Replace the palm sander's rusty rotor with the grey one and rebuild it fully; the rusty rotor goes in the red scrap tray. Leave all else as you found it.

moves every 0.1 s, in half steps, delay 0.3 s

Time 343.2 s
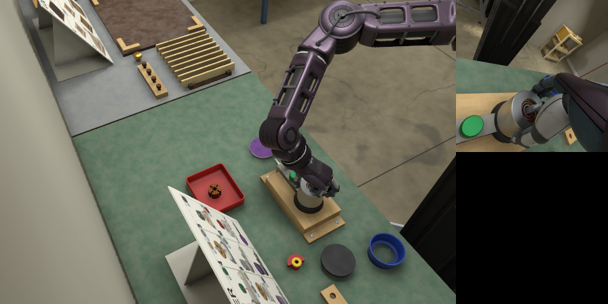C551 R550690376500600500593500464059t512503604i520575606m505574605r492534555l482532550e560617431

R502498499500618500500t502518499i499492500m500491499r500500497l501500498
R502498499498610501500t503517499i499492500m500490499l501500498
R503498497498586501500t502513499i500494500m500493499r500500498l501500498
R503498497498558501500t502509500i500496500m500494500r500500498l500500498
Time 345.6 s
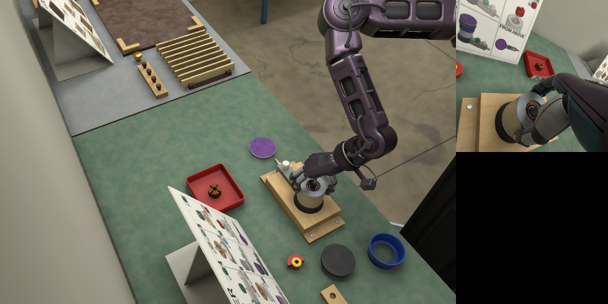C551 R550691376501600498407502537058t513505604i519575605m505576605r492535553l482533548e558605419

R503498501502494499500t500499500i499502500m500503500
R503500501502434499500t500497500i499505500m500505500e502476512
R504500501502392499500t500489500i500510500m500511500l500500501e498484551
R506500500502376499500t500487499m500508500r500500501l500499502e494508601
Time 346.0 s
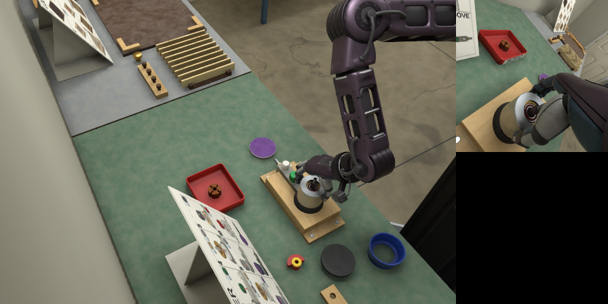C551 R550690377500600499432501573060t513504604i520576605m505576605r492535553l482533547e559600407

R506498500499376498500t500491499m500505500e500538645
R504498501500376500500t500498500r500500502e513548660
R503498501498374501500l501500501e530548658
R502500499498374501500r500499501e538536639
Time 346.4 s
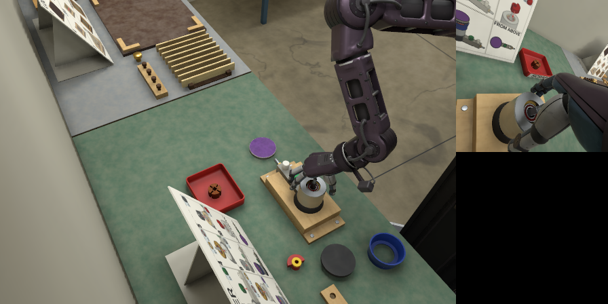C551 R550691377501600501401501515081t513492604i520586605m505586605r492535553l482533549e559598415

R502498499498376501500e538522605
R503500501498380501500e523490552
R502498499498394501500e506466511
R497496497496424501500e495456483
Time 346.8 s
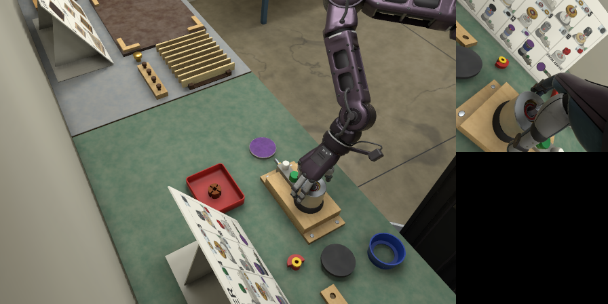C551 R551691377501600502429502430081t513492604i520586605m505586605r492534555l482533550e565607447

R497496497498454501500e493472479
R497498499500468500500e496486487
R500498500500472500500e498498494
R500498500500470500500
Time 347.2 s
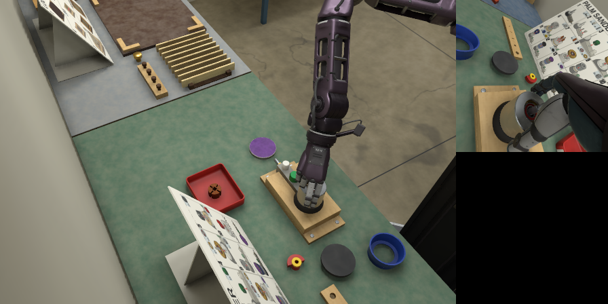C551 R550691377500600501476501403081t513492604i520586605m505586605r492534555l482533550e565601446

R503500497500470500500
R505498496500470500500
R504500499500468500500
R504500499500446500500
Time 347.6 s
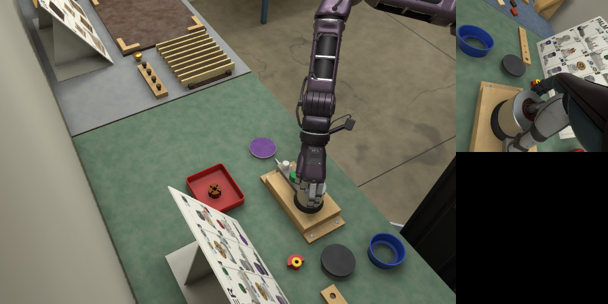C551 R550690377500600501492501400081t513492604i520586605m505586605r492534555l482533550e565601446

R504500499500418500500e496548489
R504498499499394498500
R501498497497382499500e476532432
R501498497499376498500
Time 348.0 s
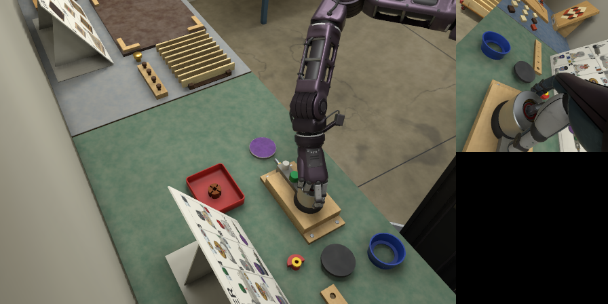C551 R550691377499600502528502404081t513492604i520586605m505586605r492534555l482533550e565612448

R501498497500374500500e473506397
R503500497501398502500
R501498497501444502500
R503500501503480501500
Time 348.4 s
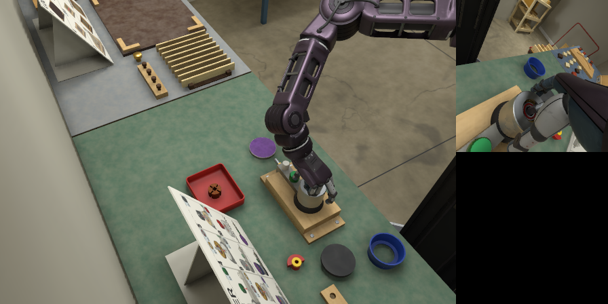C551 R550690377500600500588500453081t513492604i520586605m505586605r492534555l482533550e561617434

hold
hold
Rt500507501i500495500m500495500
hold
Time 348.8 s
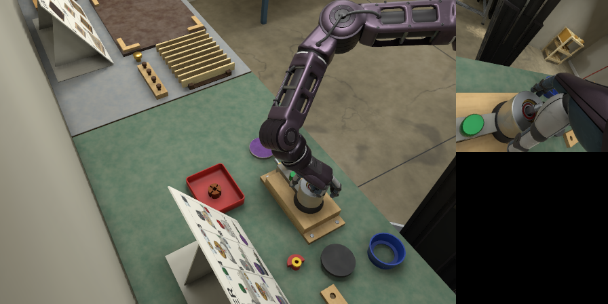C551 R550690377500600500597500476081t513492604i520586605m505586605r492534555l482533550e560616427

Rt500506500i500496500m500495500
Rt500504500i500496500m500495500
Rt500504500i500495500m500495500
Rt500505500m500495500
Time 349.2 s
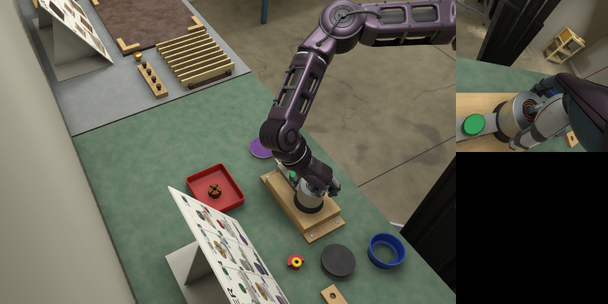C551 R550690377500600500597500476071t513498605i519581605m505582605r492534555l482533550e560616427

Ri500496500m500495500
Rt500504500i500495500m500495500
Rt500499500m500495500
Rt500505500i500498500m500498500
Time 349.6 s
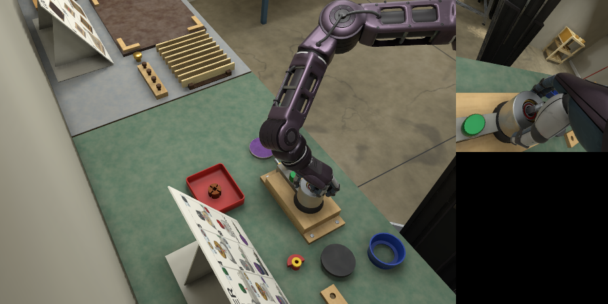C551 R550690377500600500597500476060t513503605i519576605m505576605r492534555l482533550e560616427

Rt500516499i500494500m500494499r500500498l500500499
Rt501526497i500490500m500490498l500500498
R502498499500506500500t501527497i499488500m500488498r500500497
R504498499500538500500t501527496i499485499m500485497l501500498
R504498499500572500500t501527496r500500498l501500498e510490558
R504498499500596500500r500500498
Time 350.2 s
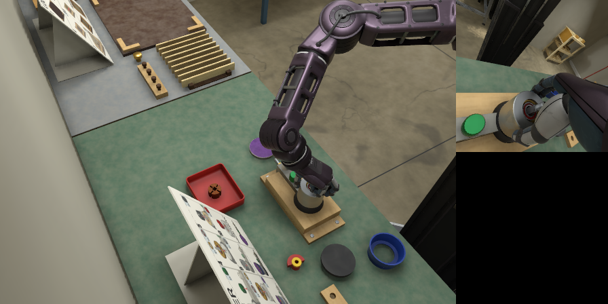C551 R550691377500600500597500476056t513506604i520574605m505574605r492534554l482533549e560616427

R502498499500600500500m499486498r500500498l500500498
R502498499498588501500
R502498499498570501500t503528496i498487499r499500498l500500498e515484548
R501498497498542501500
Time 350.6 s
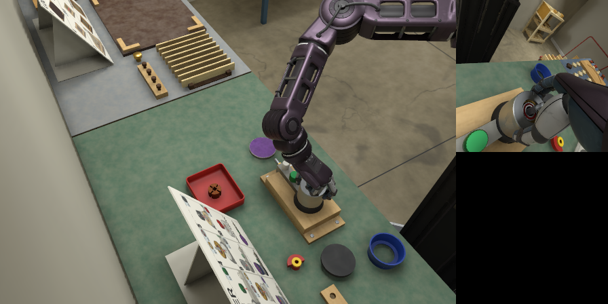C551 R550691377500600501581501441055t512506605i520573605m506573605r492533551l483533546e561615436

R501498497500518500500
hold
Rr500501499l500501499
hold
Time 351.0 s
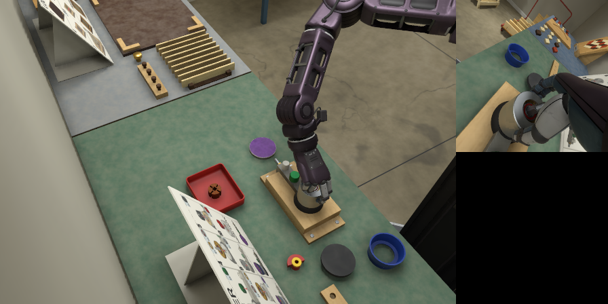C551 R550690377500600500545500411055t513506605i520573605m505573605r492533549l482533544e564612445

R504498499500520500500
R502500499501554502500
R502500499501578502500
R502498499498560501500
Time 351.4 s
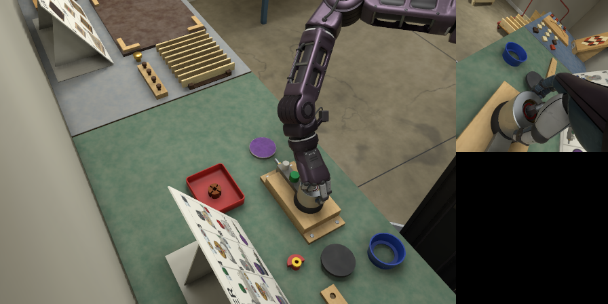C551 R550690377500600501543501410055t513505605i520573605m505573605r492534548l482534543e564612446

Ri499486499r500501499l500501500
Re498490494
hold
hold
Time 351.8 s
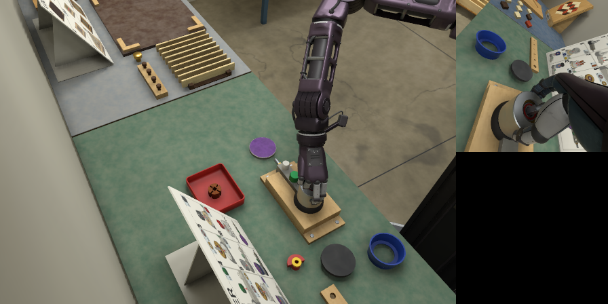C551 R550690377500600500505500400055t513506605i520573605m505573605r492534548l482534543e565607449

hold
R502500499500512500500r500501500
R502500499502524499500e495472485
R502500499502530499500e495468485
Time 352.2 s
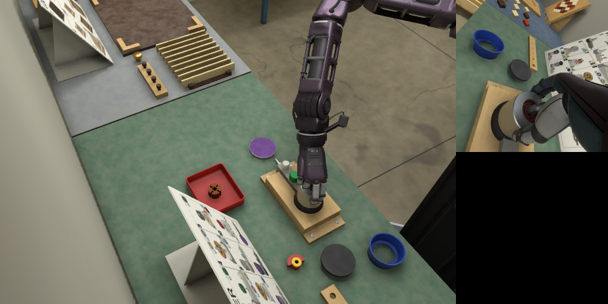C551 R550690377500600500504500400055t513506605i520573605m505573605r492535547l482535543e565605448

R504500499500528500500e499486498
R506500498500528500500
R504500499500530500500
R502498499500532500500
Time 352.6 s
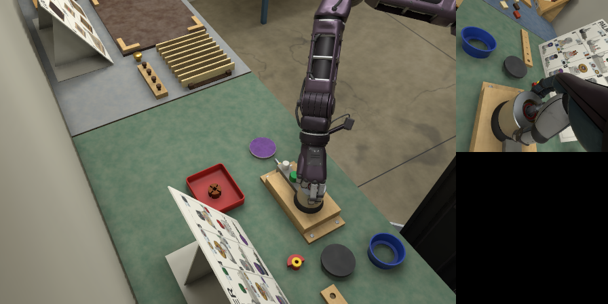C551 R550691377500600501488501401055t513505605i520573605m505573605r492536547l482535543e564601446

R502498499500532500500
R501498497500524500500
hold
hold
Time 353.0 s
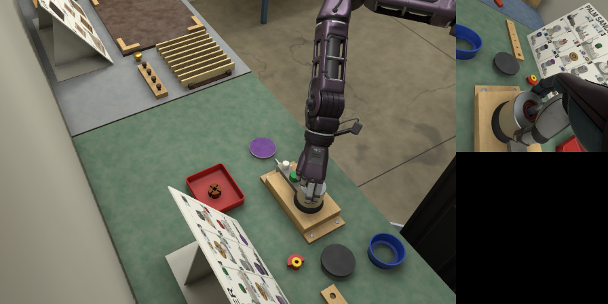C551 R550690377501600501471501404055t512506605i520573605m505573605r492536547l482535543e566606451

hold
R504500499500540500500
R504500499503578501500
R502498499499578503500t504528495i498487499
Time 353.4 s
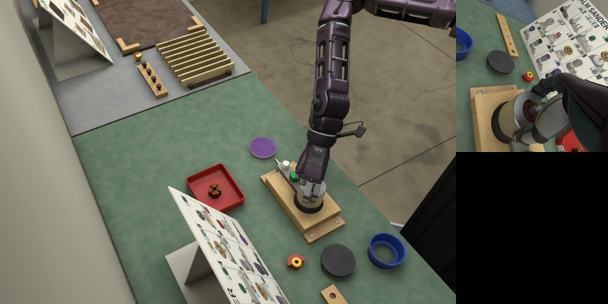C551 R550690377501600501464501407055t513505605i520573605m505573605r492536547l482535543e568610453

R501498497499542503500
hold
Rt506528495
R502498499500502500500
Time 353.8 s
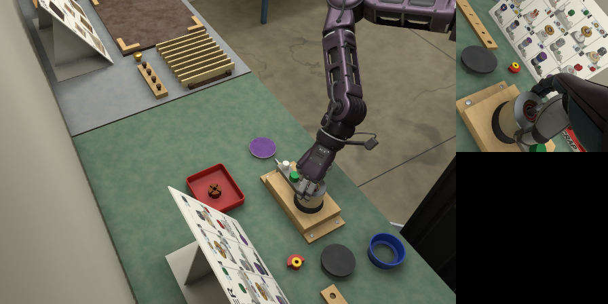C551 R550690377500600500431501427055t511506605i520573605m505573605r492536547l482535543e569617455

hold
hold
R501500497502546499500e491514480
R501498497500584500500
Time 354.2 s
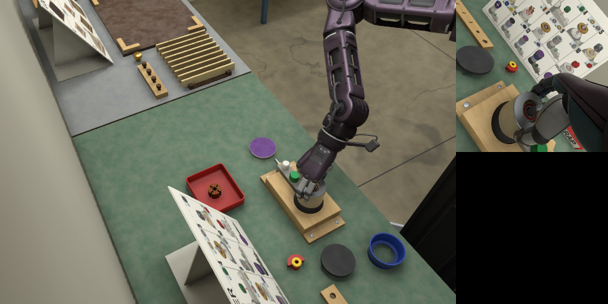C551 R550690377500600500430500429055t512506604i520573605m505573605r492536547l482535543e569618455

R503498497500576500500
R502498499501538502500t509528496
hold
Rt512528496m499485497
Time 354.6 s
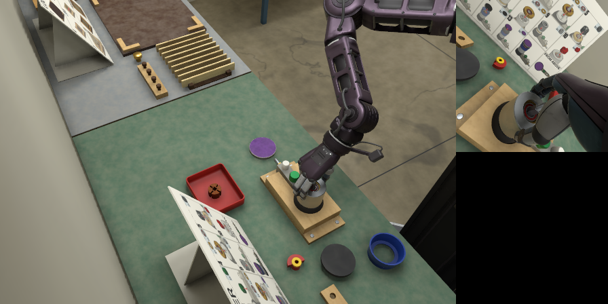C551 R550690377501600500411501455055t509506604i520573605m506574605r492536547l482535543e568620451

hold
R502498499500516500500
R502498499500538500500t512528495i497486499e490506474
R502498499500544500500
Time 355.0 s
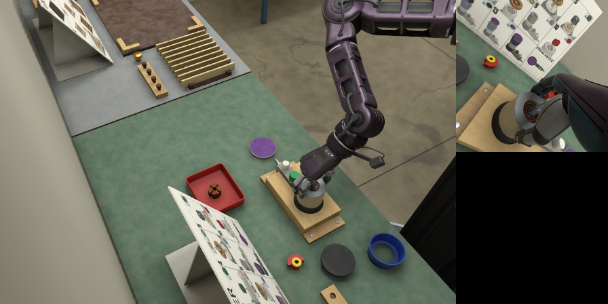C551 R550690377500600500408500462055t510506604i521572605m506573605r492536547l482535543e567622449

R503498501500530500500t514528495i496487499
R501498502500514500500
Rt518529495i495487499m498484497
hold
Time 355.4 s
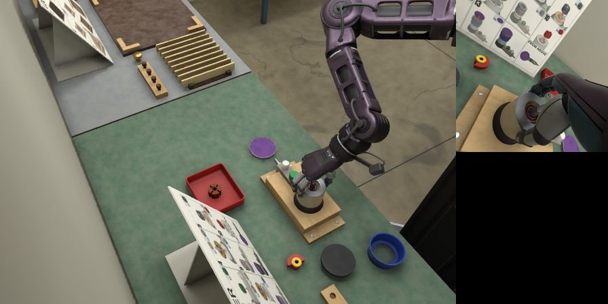C551 R550690376500600500402500479054t507506604i522572605m506574605r492536547l482535543e566623446

hold
R503500497500518500500e492496482
R503500497500530500500t516529495m499486498e479470461
R503498497500526500500e479464461
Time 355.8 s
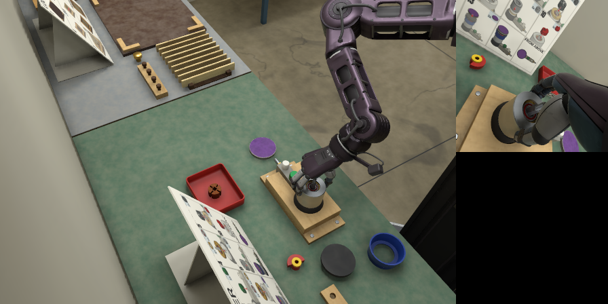C551 R550690377500600500402500481054t511506604i520573605m506573605r492536547l482535543e566623445

R503498497502516499500
hold
hold
hold
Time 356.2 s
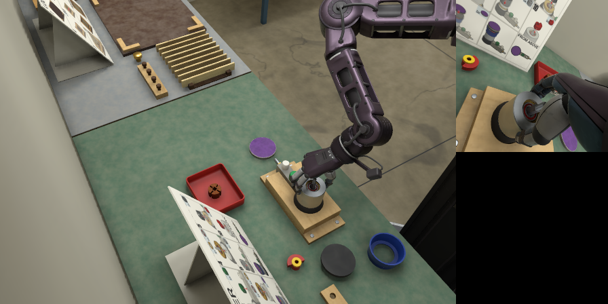C551 R550690377500600500400500492054t508506604i520573605m506573605r492536547l482535543e563619440

Rt510515500i498493500m499492499
Rt499500500i499500500m500499500
Rt500498500i500502500m500502500
R503500497500504500500t501496500i500504500m500504500
Rt503489500i500510500m500510500r500500501l500500501
Rt504486499i500514499m500515500r500499504l500499503
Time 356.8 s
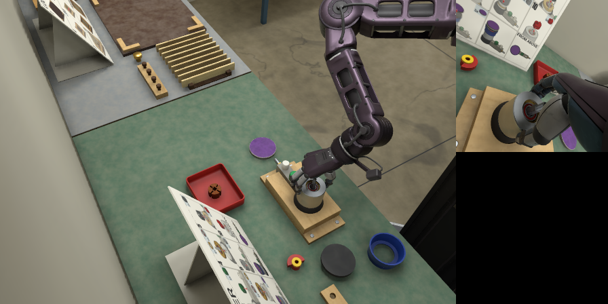C551 R550690377501600500400501494057t506504604i520574605m506574605r492536547l482535543e563619439

R502498499t504491500i500507500m499508500r500499503
Rt503498500i500502500r500499505l501498504
R502474499500502500500r500499504e495470497
R502432499500506500500r500499504l500500502e489422493
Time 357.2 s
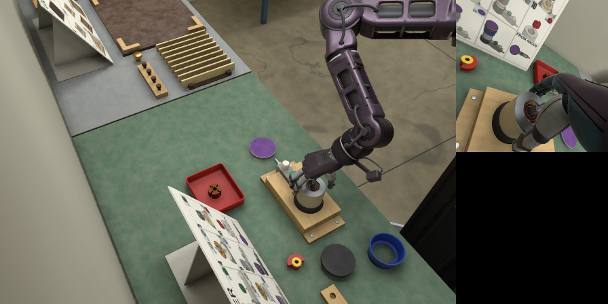C551 R550691377501600500400501495081t510492604i520587605m506587606r492535550l482534545e563619439

R496412482500510500500t501511501i500489500m500489500l500500502
R487424454500512500500t501512501e485410440
R479454421502514499500t501511500i500490499m500489500e484428398
R470478398502516499500t500507500i500497500m500495500e490438369
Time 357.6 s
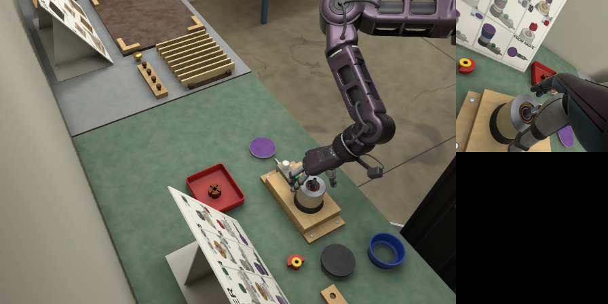C551 R550686377501600500400501497081t512492604i520587605m505587605r492534554l482533548e562613438

R466498387502518499500t500502500i500496500m500495500e501454353
R463508386501518502500t500502500m500498500e511472358
R468524395499518503500t500509499i499494500m500495499r500500499l500500499e515508377
R474546412499518503500t500502500i500499500m500498500r500501500l500500501
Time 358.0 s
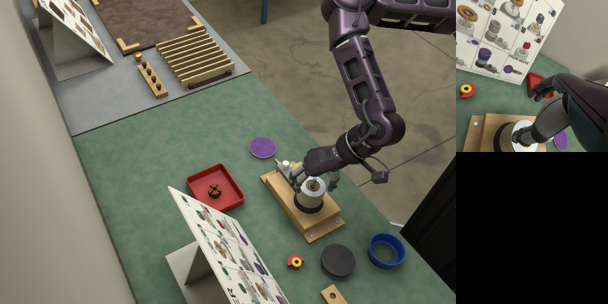C551 R546675365501600500400501506056t513505605i520574605m505574606r492533555l482533550e559599421

R482570437498516501500t500511499i499494500m500493499r500501499l500500499
R489586459501512502500t500497500i500502500m500501500r500500501l500500501
R496594480501510502500t500496500
R502598493501508502500
